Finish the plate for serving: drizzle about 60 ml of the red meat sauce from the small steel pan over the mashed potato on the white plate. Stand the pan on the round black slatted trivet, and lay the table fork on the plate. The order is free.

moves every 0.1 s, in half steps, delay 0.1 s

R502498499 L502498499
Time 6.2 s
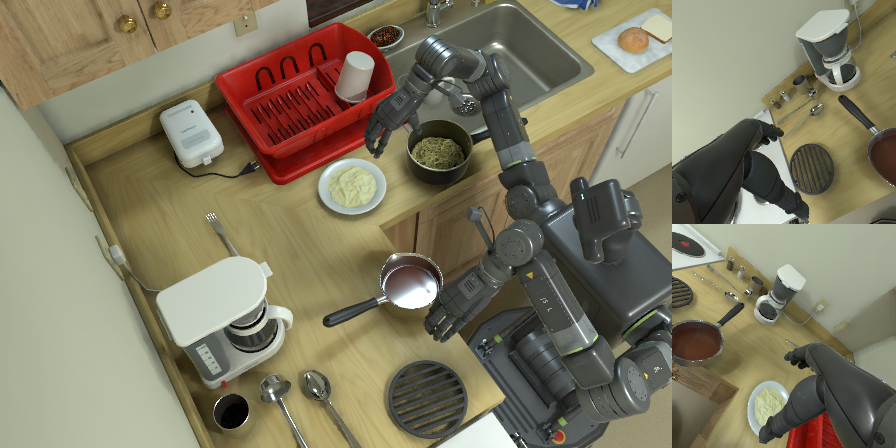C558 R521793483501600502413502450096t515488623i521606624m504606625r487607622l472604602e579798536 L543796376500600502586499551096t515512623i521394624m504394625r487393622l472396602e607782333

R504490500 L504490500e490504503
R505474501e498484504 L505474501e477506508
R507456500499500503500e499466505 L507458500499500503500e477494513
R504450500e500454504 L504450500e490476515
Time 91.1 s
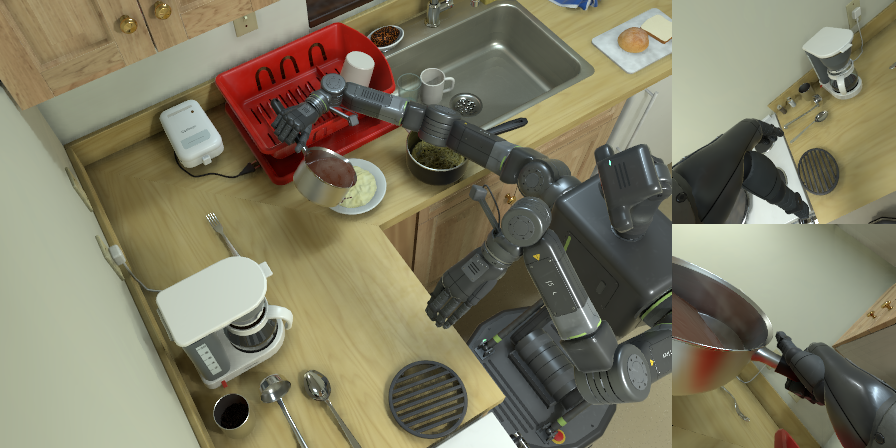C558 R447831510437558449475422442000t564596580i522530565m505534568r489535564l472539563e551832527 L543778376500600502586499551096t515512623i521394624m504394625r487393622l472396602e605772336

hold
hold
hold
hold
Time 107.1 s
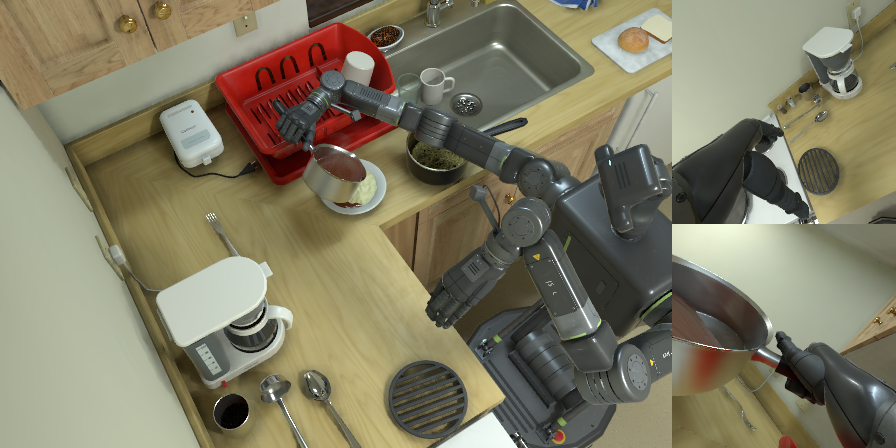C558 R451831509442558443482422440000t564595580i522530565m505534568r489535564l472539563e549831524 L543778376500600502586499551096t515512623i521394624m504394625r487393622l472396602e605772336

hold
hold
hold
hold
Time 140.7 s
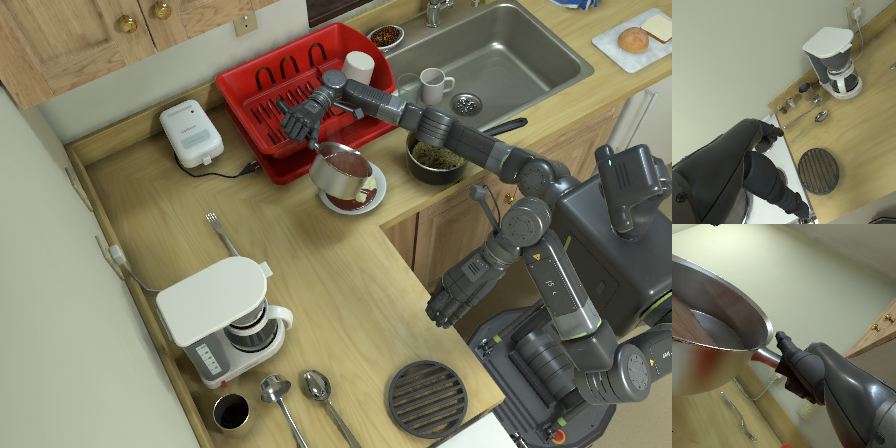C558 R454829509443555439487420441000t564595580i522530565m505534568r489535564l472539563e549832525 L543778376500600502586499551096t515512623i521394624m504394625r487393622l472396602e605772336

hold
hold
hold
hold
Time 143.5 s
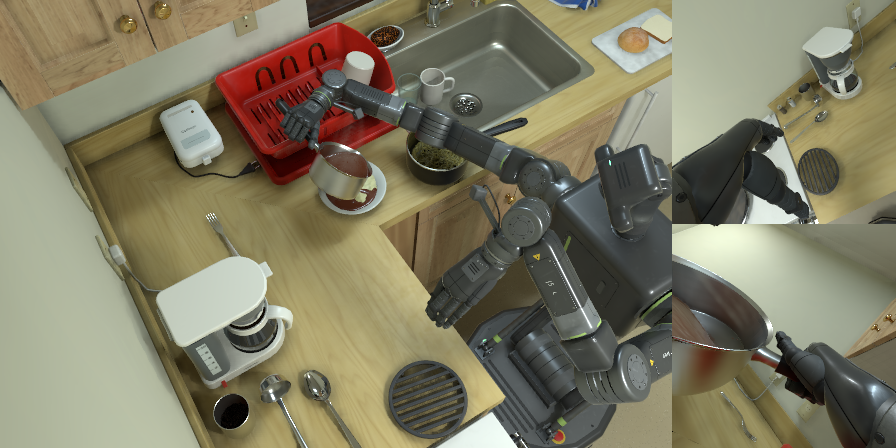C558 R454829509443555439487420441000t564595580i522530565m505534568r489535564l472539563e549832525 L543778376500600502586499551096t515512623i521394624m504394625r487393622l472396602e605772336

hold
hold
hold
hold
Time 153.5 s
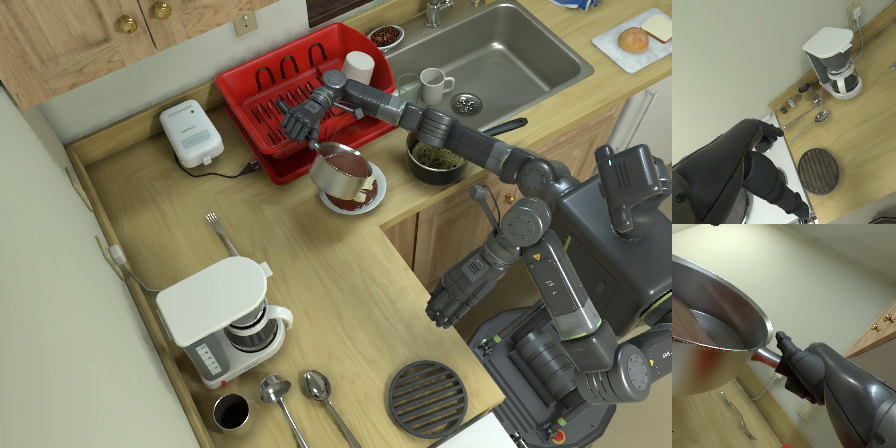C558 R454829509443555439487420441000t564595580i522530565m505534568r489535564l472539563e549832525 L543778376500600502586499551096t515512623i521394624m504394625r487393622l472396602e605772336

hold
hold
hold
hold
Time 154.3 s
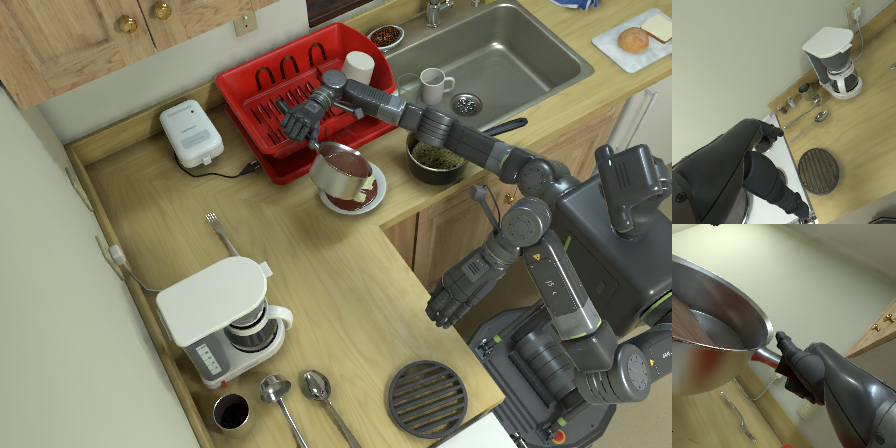C558 R454829509443555439487420441000t564595580i522530565m505534568r489535564l472539563e549832525 L543778376500600502586499551096t515512623i521394624m504394625r487393622l472396602e605772336

hold
hold
hold
hold
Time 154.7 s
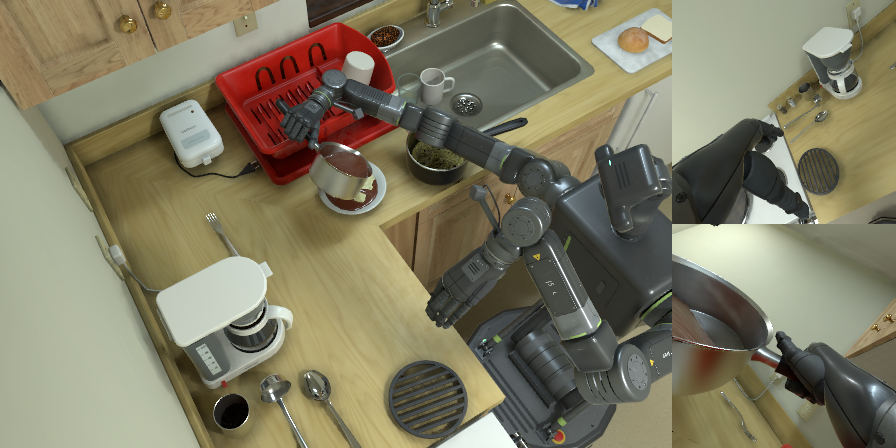C558 R454829509443555439487420441000t564595580i522530565m505534568r489535564l472539563e549832525 L543778376500600502586499551096t515512623i521394624m504394625r487393622l472396602e605772336

hold
hold
hold
hold
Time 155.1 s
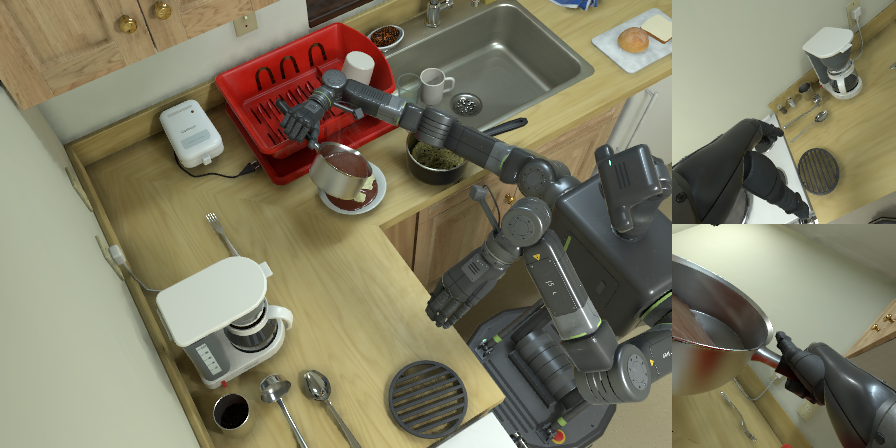C558 R454829509443555439487420441000t564595580i522530565m505534568r489535564l472539563e549832525 L543778376500600502586499551096t515512623i521394624m504394625r487393622l472396602e605772336

hold
hold
hold
hold
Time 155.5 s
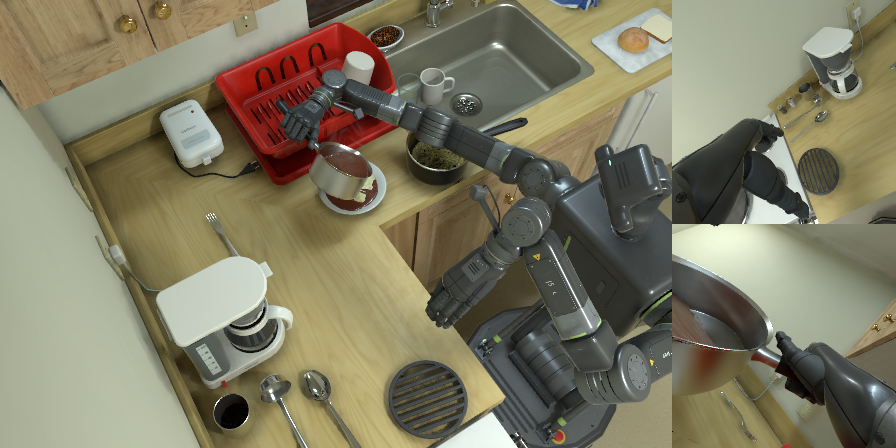C558 R454829509443555439487420441000t564595580i522530565m505534568r489535564l472539563e549832525 L543778376500600502586499551096t515512623i521394624m504394625r487393622l472396602e605772336

hold
hold
hold
hold
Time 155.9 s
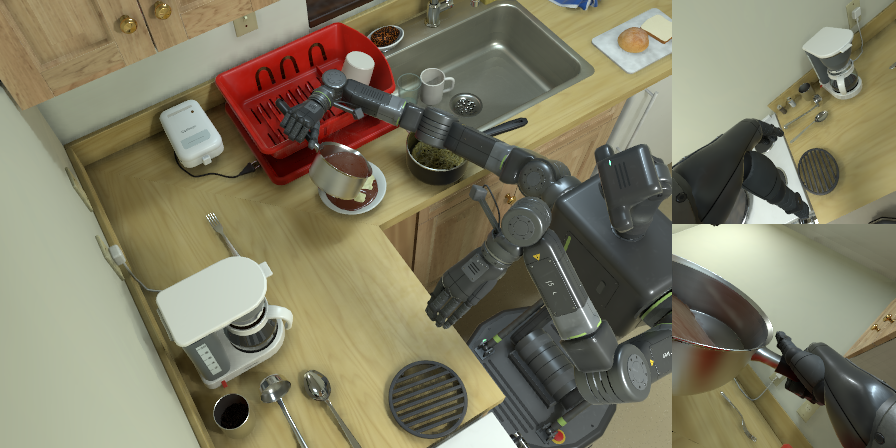C558 R454829509443555439487420441000t564595580i522530565m505534568r489535564l472539563e549832525 L543778376500600502586499551096t515512623i521394624m504394625r487393622l472396602e605772336

hold
hold
hold
hold
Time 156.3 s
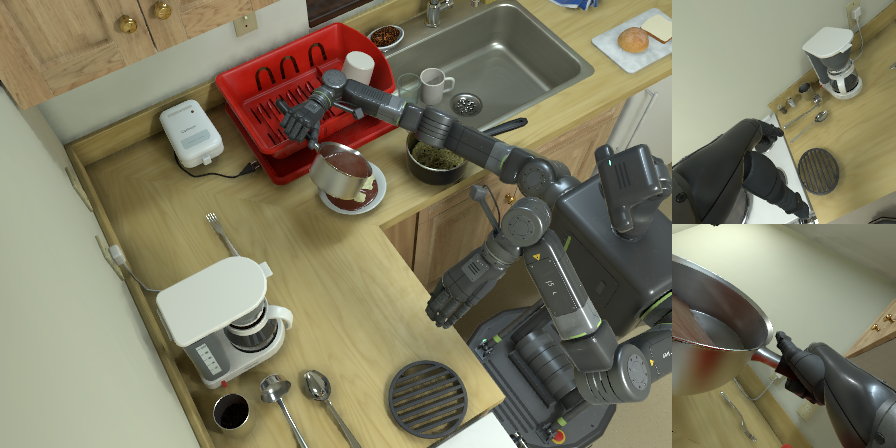C558 R454829509443555439487420441000t564595580i522530565m505534568r489535564l472539563e549832525 L543778376500600502586499551096t515512623i521394624m504394625r487393622l472396602e605772336

hold
hold
R506492499
hold
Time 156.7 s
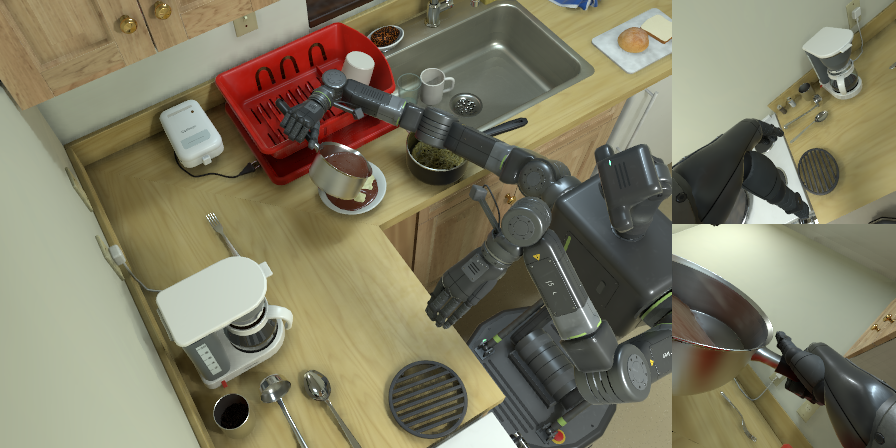C558 R454829509443555439487420441000t564595580i522530565m505534568r489535564l472539563e549832525 L543778376500600502586499551096t515512623i521394624m504394625r487393622l472396602e605772336

R505492501497502495500
R505492504
R504490507497502495500
R503490505
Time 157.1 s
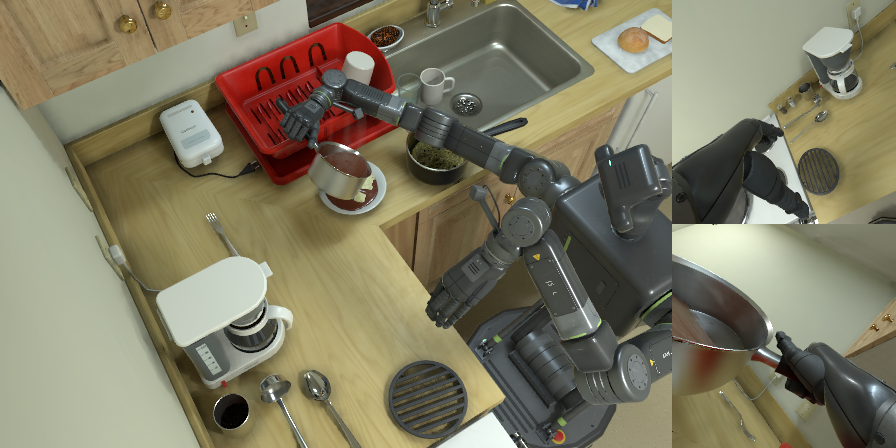C558 R453829510443554439487420441000t564595580i522530565m505534568r489535564l472539563e549831524 L543778376500600502586499551096t515512623i521394624m504394625r487393622l472396602e605772336

R503490505495502496500
hold
R505492501
R505492501
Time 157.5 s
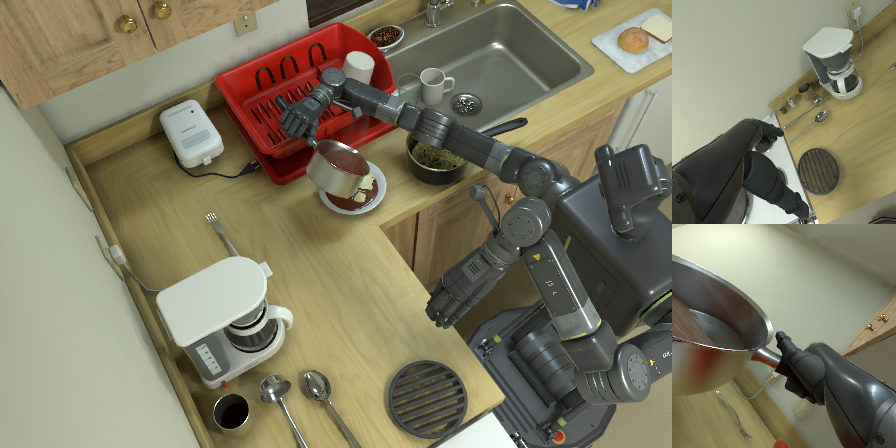C558 R453828511441553439487419442000t564595580i522530565m505534568r489535564l472539563e548830523 L543778376500600502586499551096t515512623i521394624m504394625r487393622l472396602e605772336

hold
hold
hold
hold
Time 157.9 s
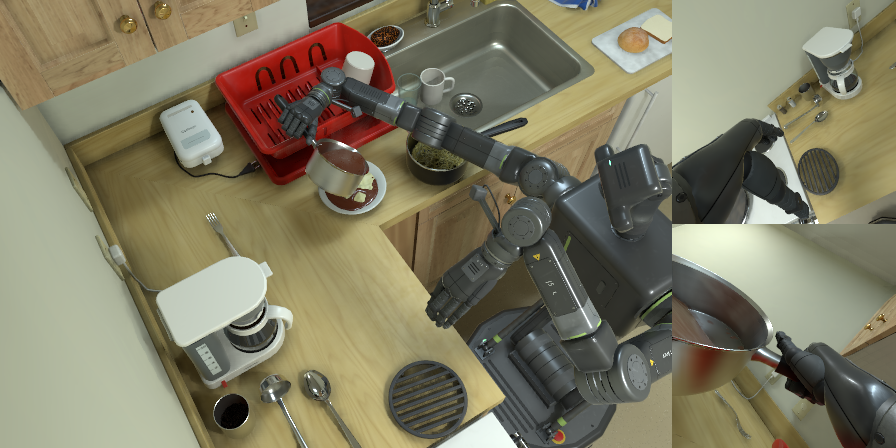C558 R452828511441553439487419442000t564595580i522530565m505534568r489535564l472539563e547830523 L543778376500600502586499551096t515512623i521394624m504394625r487393622l472396602e605772336

hold
hold
hold
hold
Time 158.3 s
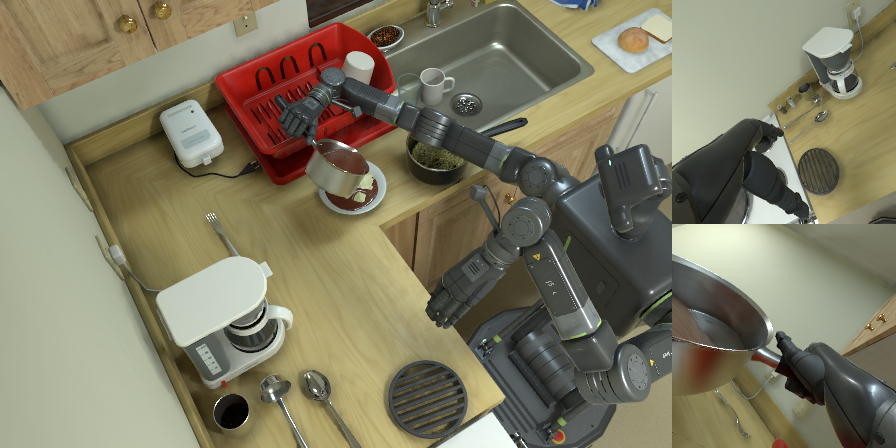C558 R452828511441553439487419442000t564595580i522530565m505534568r489535564l472539563e547830523 L543778376500600502586499551096t515512623i521394624m504394625r487393622l472396602e605772336

hold
hold
hold
hold
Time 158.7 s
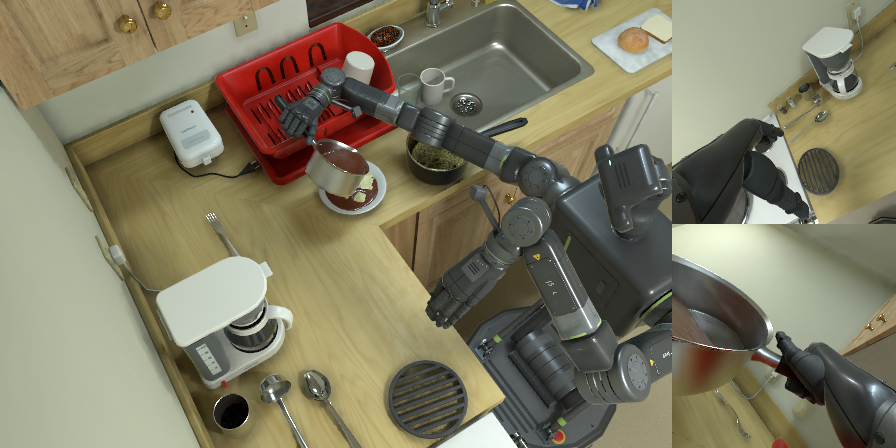C558 R452828511441553439487419442000t564595580i522530565m505534568r489535564l472539563e547830523 L543778376500600502586499551096t515512623i521394624m504394625r487393622l472396602e605772336

hold
hold
hold
hold
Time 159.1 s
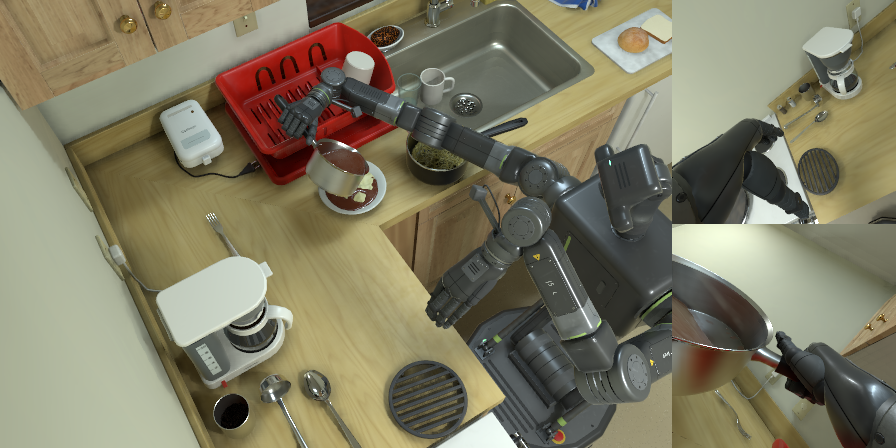C558 R452828511441553439487419442000t564595580i522530565m505534568r489535564l472539563e547830523 L543778376500600502586499551096t515512623i521394624m504394625r487393622l472396602e605772336

hold
hold
hold
hold
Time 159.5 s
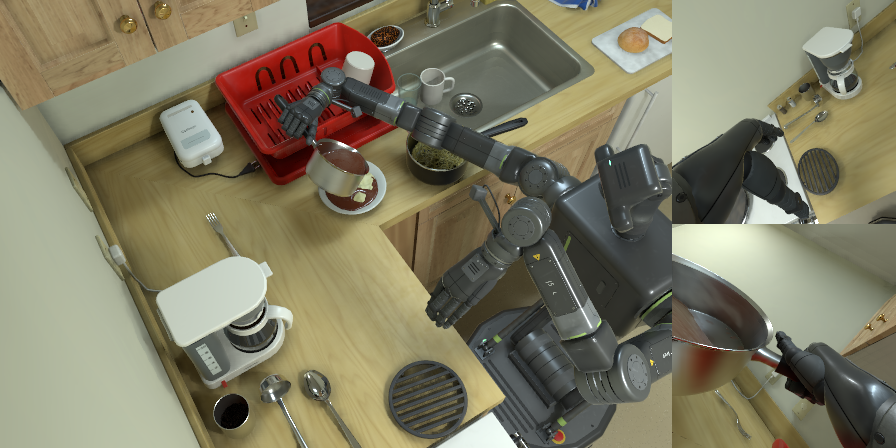C558 R452828511441553439487419442000t564595580i522530565m505534568r489535564l472539563e547830523 L543778376500600502586499551096t515512623i521394624m504394625r487393622l472396602e605772336

hold
hold
hold
hold
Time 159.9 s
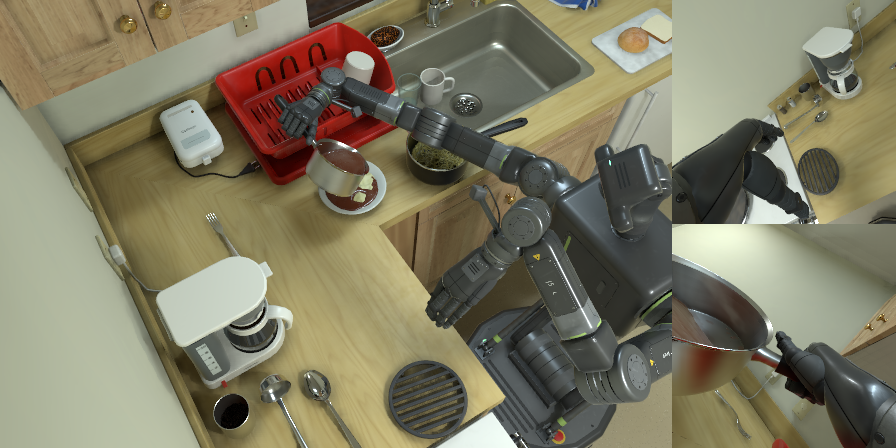C558 R452828511441553439487419442000t564595580i522530565m505534568r489535564l472539563e547830523 L543778376500600502586499551096t515512623i521394624m504394625r487393622l472396602e605772336

hold
hold
hold
hold
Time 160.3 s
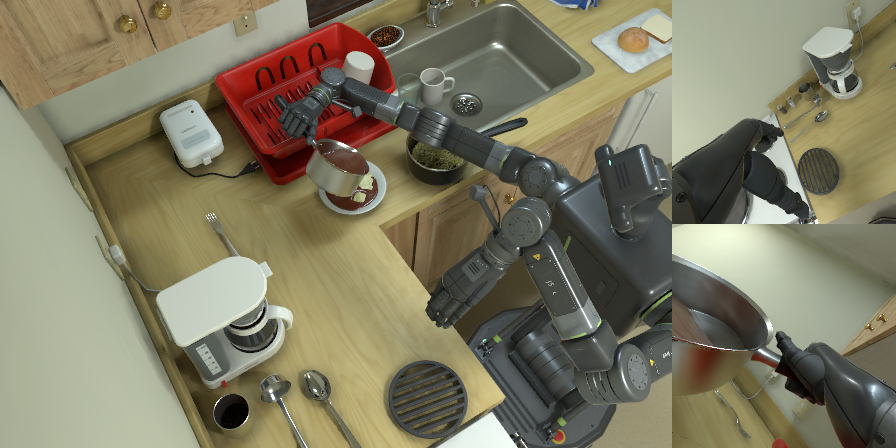C558 R452828511441553439487419442000t564595580i522530565m505534568r489535564l472539563e547830523 L543778376500600502586499551096t515512623i521394624m504394625r487393622l472396602e605772336

hold
hold
hold
hold
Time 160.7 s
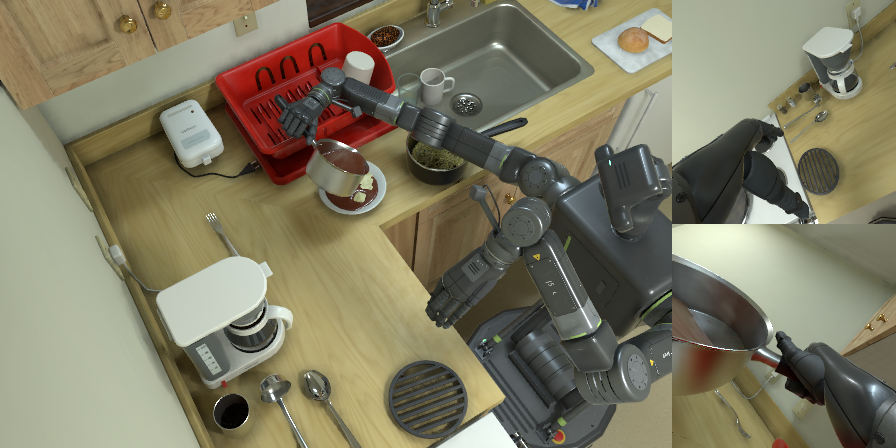C558 R452828511441553439487419442000t564595580i522530565m505534568r489535564l472539563e547830523 L543778376500600502586499551096t515512623i521394624m504394625r487393622l472396602e605772336

hold
hold
hold
hold
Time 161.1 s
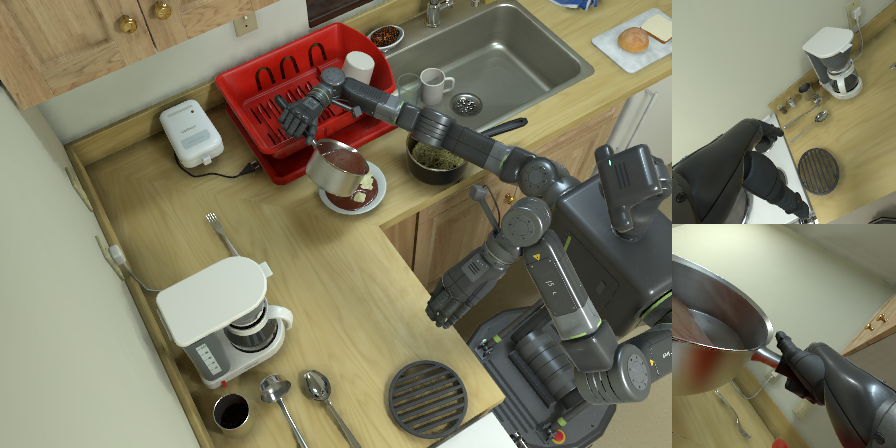C558 R452828511441553439487419442000t564595580i522530565m505534568r489535564l472539563e547830523 L543778376500600502586499551096t515512623i521394624m504394625r487393622l472396602e605772336

hold
hold
hold
hold
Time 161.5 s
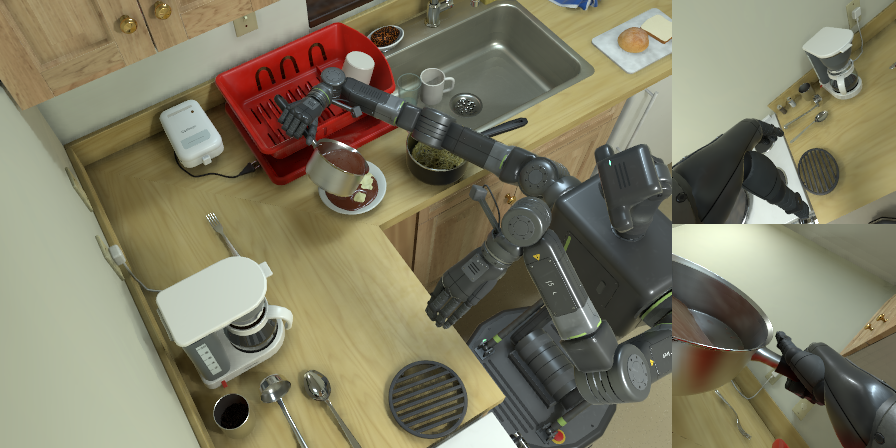C558 R452828511441553439487419442000t564595580i522530565m505534568r489535564l472539563e547830523 L543778376500600502586499551096t515512623i521394624m504394625r487393622l472396602e605772336

hold
hold
hold
hold
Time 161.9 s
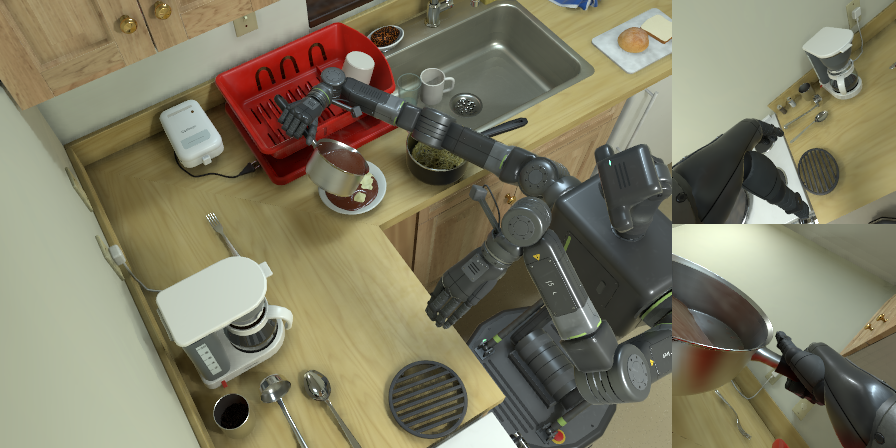C558 R452828511441553439487419442000t564595580i522530565m505534568r489535564l472539563e547830523 L543778376500600502586499551096t515512623i521394624m504394625r487393622l472396602e605772336

hold
hold
hold
hold
